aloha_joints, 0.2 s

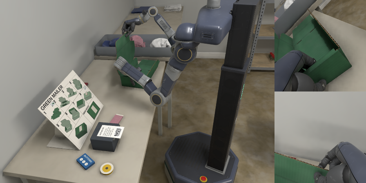R joints 8 51 -13 91 39 -81 17, 605 -57 296, 17 55 -82, 93 18 31, 0, tips 16 42 121, 16 57 123, 6 45 62, -10 43 56, -22 41 51. L joints 16 27 -21 86 47 -97 -66, 469 97 32, 1 -1 -100, -15 99 -2, 3, tips 16 -45 121, 21 -63 125, 4 -63 124, -13 -63 121, -27 -63 108. Torso joints 545. Base. Camera -253 1123 812, 47 -69 -56, -85 -52 -8
[0.282, 0.476, -0.372, 1.499, 0.817, -1.697, -1.144, 0.03, 0.016, -0.045, 0.121, 0.021, -0.063, 0.125, 0.004, -0.063, 0.124, -0.013, -0.063, 0.121, -0.027, -0.063, 0.108, 0.145, 0.887, -0.232, 1.593, 0.672, -1.421, 0.296, 0.00, 0.016, 0.042, 0.121, 0.016, 0.057, 0.123, 0.006, 0.045, 0.062, -0.010, 0.043, 0.056, -0.022, 0.041, 0.051, 0.545, 0.000, 0.000, 0.000]

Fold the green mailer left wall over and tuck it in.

[0.279, 0.468, -0.377, 1.479, 0.805, -1.685, -1.149, 0.00, 0.018, -0.069, 0.108, 0.020, -0.045, 0.118, 0.004, -0.056, 0.122, -0.012, -0.059, 0.120, -0.027, -0.063, 0.108, 0.146, 0.871, -0.233, 1.605, 0.669, -1.407, 0.288, 0.00, 0.016, 0.047, 0.120, 0.017, 0.050, 0.121, 0.006, 0.045, 0.063, -0.011, 0.044, 0.055, -0.021, 0.041, 0.051, 0.544, 0.000, 0.000, -0.001]
